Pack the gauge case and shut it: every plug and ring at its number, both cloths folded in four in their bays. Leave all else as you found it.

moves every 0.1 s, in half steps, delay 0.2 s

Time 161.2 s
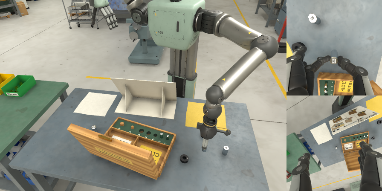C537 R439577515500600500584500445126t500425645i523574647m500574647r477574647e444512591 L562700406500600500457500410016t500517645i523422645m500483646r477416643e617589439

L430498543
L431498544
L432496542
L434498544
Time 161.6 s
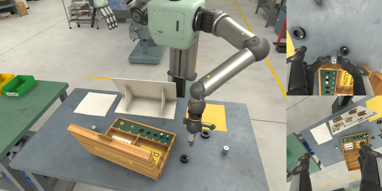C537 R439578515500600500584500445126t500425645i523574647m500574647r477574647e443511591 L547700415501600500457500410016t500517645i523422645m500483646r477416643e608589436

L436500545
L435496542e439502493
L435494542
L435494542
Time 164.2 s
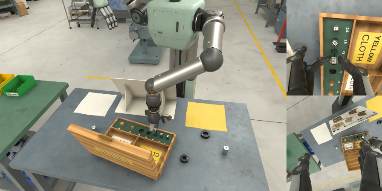C537 R439577515500600500584500445126t500425645i523574647m500574647r477574647e444512591 L502709442501600502457502410016t500517645i523422645m500483646r477416643e565599438

L502508501
L502508501
L502508501
L502508501
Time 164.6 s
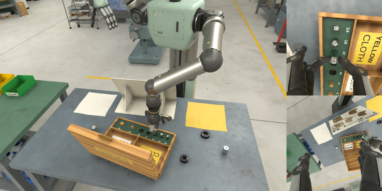C537 R439577515500600500584500445126t500425645i523574647m500574647r477574647e444512591 L502710442501600502457502410016t500517645i523422645m500483646r477416643e565600438

L502508501
L502508504
L502508504
L502508501
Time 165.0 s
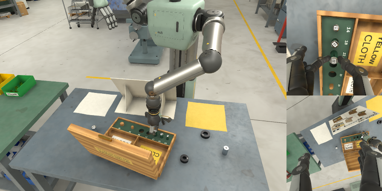C537 R439577515500600500584500445126t500425645i523574647m500574647r477574647e444512591 L502713442501600502457502410016t500517645i523422645m500483646r477416643e564602438

L502508501
L502506501
L502504501
hold
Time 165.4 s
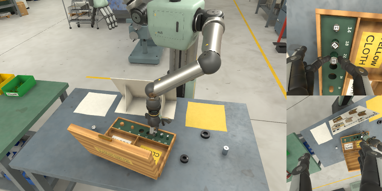C537 R439577515500600500584500445126t500425645i523574647m500574647r477574647e444512591 L502715442501600502457502410016t500517645i523422645m500483646r477416643e564603439

L502498501
hold
L502498501
hold
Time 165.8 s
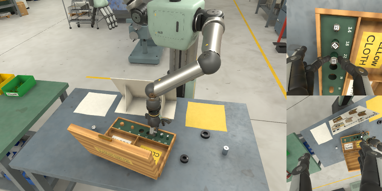C537 R439577515500600500584500445126t500425645i523574647m500574647r477574647e444512591 L502715442501600502457502410016t500517645i523422645m500483646r477416643e564603439

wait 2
Lt500489496m500518493r500496497
Lt500496499m500507498r500499499
Lt500501500m500499500r500499500
hold
Lt500501500
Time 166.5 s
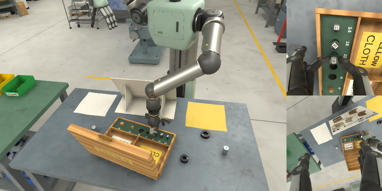C537 R439577515500600500584500445126t500425645i523574647m500574647r477574647e444512591 L502715442501600502457502410017t500517645i523422645m500483646r477418644e564603439

Lm500500499
Lt500504500i500496498m500497500r500496498
Lt500508499i500489494m500493500r500492495
Lt500509499i500486492m500492500r500491494
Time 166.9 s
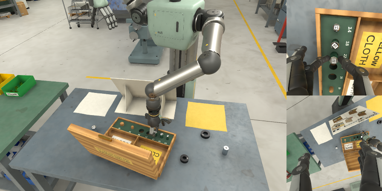C537 R439577515500600500584500445126t500425645i523574647m500574647r477574647e444512591 L502715442501600502457502410021t500519645i523422645m500481646r477416643e564603439

Lt500506500i500485491m500496500r500488491
Li500487491
Li500491493r500495496
L502496501t500502500i500495495m500499500r500496496
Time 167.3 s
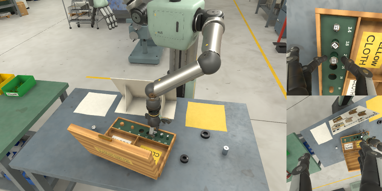C537 R439577515500600500584500445126t500425645i523574647m500574647r477574647e444512591 L502715442501600502457502410035t500527645i523403634m500474646r477403634e564603439

L504476501t500501500i500497497r500496496
L508454499t500502500i500497497m500498500
L529446491t500502500i500497498m500498500r500493494
L554452483
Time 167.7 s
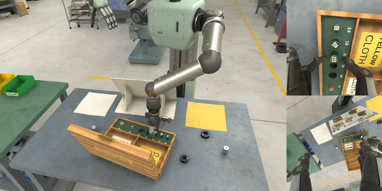C537 R439578515500600500584500445126t500425645i523574647m500574647r477574647e444512591 L502712442501600502457502410037t500528645i523401632m500473646r477403634e564602438

L575468475i500497497r500496496
L587486472t500502500m500499500
L590498474t500501500m500499500
L591500477t500501500m500498500
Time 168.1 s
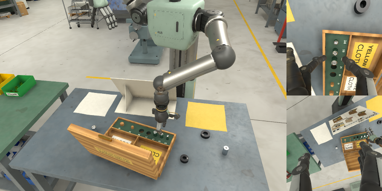C537 R439577515500600500584500445126t500425645i523574647m500574647r477574647e444512591 L515703437501600502457502410040t500530645i523398630m500472646r477398629e576596435

L591500477t500501500e578488502
L589500476e575486505
L590498474t500501500e579488510
L596500473498500499500t500502500m500499500e583492515
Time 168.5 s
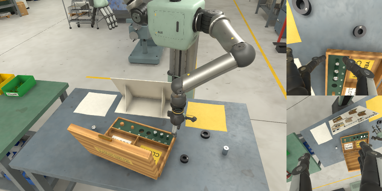C537 R439577515500600500584500445126t500425645i523574647m500574647r477574647e444512591 L534704432501600502457502410043t500531645i523397629m500470646r477398629e595594434

L592498472497500500500e578492519
L592500472m500499500e575494522
L590496471m500499500e567492524
L589496473t500501500m500499500e563492526
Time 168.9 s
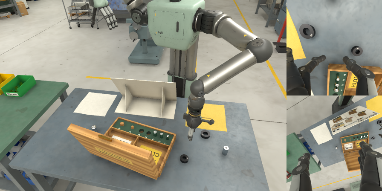C537 R439577515500600500584500445126t500425645i523574647m500574647r477574647e444512591 L554704425501600501457501410045t500532645i523397629m500469646r477398629e612592438

L588498474m500499500
L588500477t500502500m500499500
L590498474t500501500m500499500
L592500472499500502500t500501500m500499500
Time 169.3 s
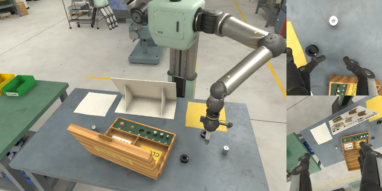C537 R439577515500600500584500445126t500425645i523574647m500574647r477574647e443512591 L576704418501600501457501410047t500533645i523397629m500468646r477398629e631590445

L581506477t500501500m500499500
L563514484498500499500
L536522491
L510526497
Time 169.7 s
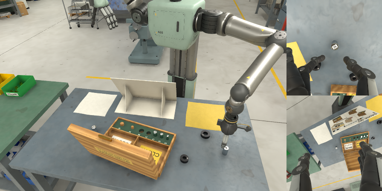C537 R439577515500600500584500445126t500425645i523574647m500574647r477574647e443512591 L592705413500600501457500410049t500534645i523397629m500468646r477398629e639590451

L499516502
hold
hold
hold
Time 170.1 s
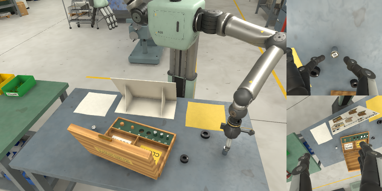C537 R439578515500600500584500445126t500425645i523574647m500574647r477574647e443512591 L595709412500600500457500410049t500534645i523397629m500468646r477398629e639592451

hold
hold
L498498503
hold
hold
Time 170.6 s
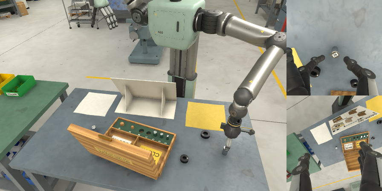C537 R439577515500600500584500445126t500425645i523574647m500574647r477574647e443512591 L595709412500600500457500410049t500534645i523397629m500468646r477398629e639592451

hold
L497508500
L496520499t500496499i500501501m500506499r500501501
L496524499499500502500t500499500i500500501m500501500r500499500
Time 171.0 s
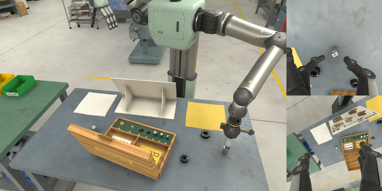C537 R439577515500600500584500445126t500425645i523574647m500574647r477574647e443512591 L595710412500600500457500410049t500534645i523397629m500467646r477398629e639592451

L497522500t500497500m500504500r500500501
L499522502t500491499i500504503m500512498r500504504
L499520502t500498500i500501500m500501500r500501500
L499512504i500497497
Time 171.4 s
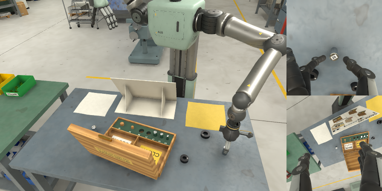C537 R439577515500600500584500445126t500425645i523574647m500574647r477574647e443512591 L594715411500600500457500410045t500533645i523397629m500470646r477397629e637594450

L500502503i500498498r500497497
Li500498498
Lt500499501i500496496m500501501
Lt500496500m500504500
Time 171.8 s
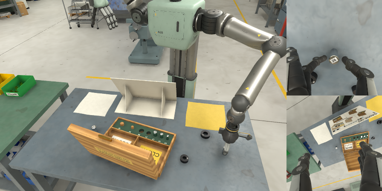C537 R439577515500600500584500445126t500425645i523574647m500574647r477574647e443512591 L594718411500600500457500410040t500530644i523402633m500472646r477401632e636595449

Lr500497497
Lt500495500m500505500
Lt500495500m500504500
Lm500504500
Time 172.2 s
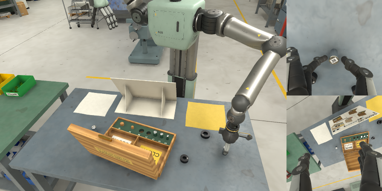C537 R439577515500600500584500445126t500425645i523574647m500574647r477574647e443512591 L594718411500600500457500410034t500527645i523402633m500475646r477401632e636595449

Lt500495500m500505500
Lt500496500
Lt500496500m500499500
Lt500499500m500501500
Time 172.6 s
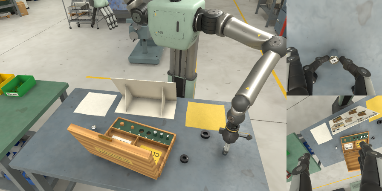C537 R439577515500600500584500445126t500425645i523574647m500574647r477574647e443512591 L594718411500600500457500410025t500522645i523402633m500480647r477401633e636595449

Lt500494498i500497497m500512496r500498498
Lt500490496i500501500m500519493r500502501
Lt500492497i500504503m500514495r500505504
Lt500491497i500504503m500513495r500505504
Li500503502m500514495r500503502
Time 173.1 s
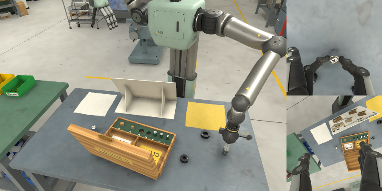C537 R439577515500600500584500445126t500425645i523574647m500574647r477574647e443512591 L594718411500600500457500410021t500520644i523405636m500482646r477405635e636595449

Li500501501r500502502
Lt500490497m500515495r500502501
Li500499499r500502501
Lm500516494
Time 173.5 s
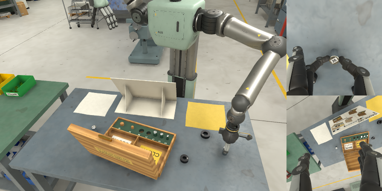C537 R439577515500600500584500445126t500425645i523574647m500574647r477574647e443512591 L594718411500600500457500410021t500520644i523412641m500482646r477409639e636595449

L499494502t500489496m500517493
L499478502m500518493
L499456502i500497498
L500436503t500488496m500519493
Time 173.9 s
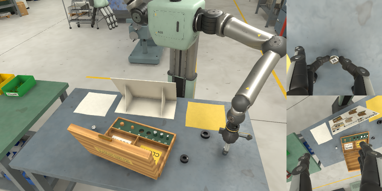C537 R439577515500600500584500445126t500425645i523574647m500574647r477574647e443512591 L594716411500600500457500410020t500520645i523415643m500482646r477416643e636594449

L495424506501500498500t500487495m500520492
L473432513t500485494m500523490
L450448521t500483493m500525488
L431472527t500482492m500527487
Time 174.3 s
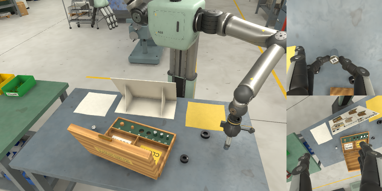C537 R439577515500600500584500445126t500425645i523574647m500574647r477574647e443512591 L593704412500600500457500410020t500520645i523415642m500482646r477416643e640591452

L420488529e456494468
L419496530
L423494528
L426496531
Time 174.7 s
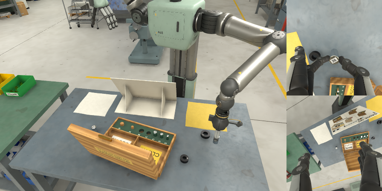C537 R439578515500600500584500445126t500425645i523574647m500574647r477574647e444512590 L576699418500600500457500410019t500519644i523415642m500482646r477416643e633589446

L425496532
L425496532
L423496528
L423496528e432500475
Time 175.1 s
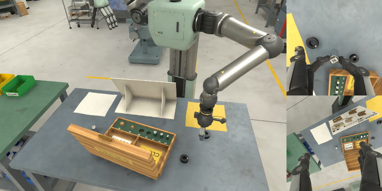C537 R439577515500600500584500445126t500425645i523574647m500574647r477574647e444512591 L562699423500600500457500410019t500519644i523415642m500482646r477416643e625590442

L422498530e428500477
L425498529e430504481
L427498529e432508485
L427494526e432506488
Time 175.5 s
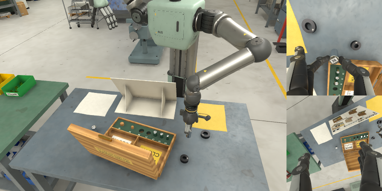C537 R439577515500600500584500445126t500425645i523574647m500574647r477574647e443512591 L545699429501600500457500410019t500519644i523415642m500482646r477416643e610590437

L426492528e430504491
L423494528e423506494
L423498531e421506497
L426498531
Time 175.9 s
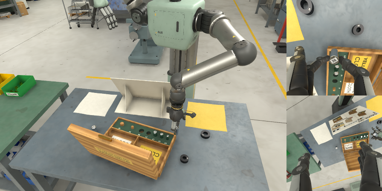C537 R439577515500600500584500445126t500425645i523574647m500574647r477574647e444512591 L526698435500600500457500410019t500519644i523415642m500482646r477416643e591592434

L424494527
L427498526
L423498528
L423498528
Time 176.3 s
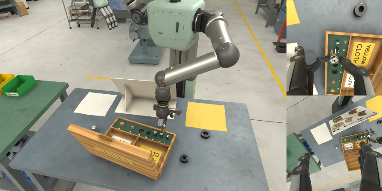C537 R439577515500600500584500445126t500425645i523574647m500574647r477574647e444512591 L512698440501600500457500410019t500519644i523414642m500482646r477416643e579593434

L426502528
L443518521
L466534513
L488538506
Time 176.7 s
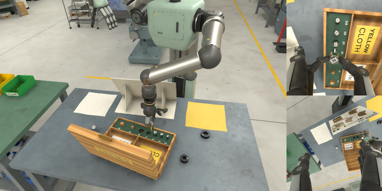C537 R438578515500600500584500445126t500425645i523574647m500574647r477574647e444512591 L494700446501600500457501410019t500519644i523414642m500482646r477416643e560597439

L499528502
L503514500
hold
hold
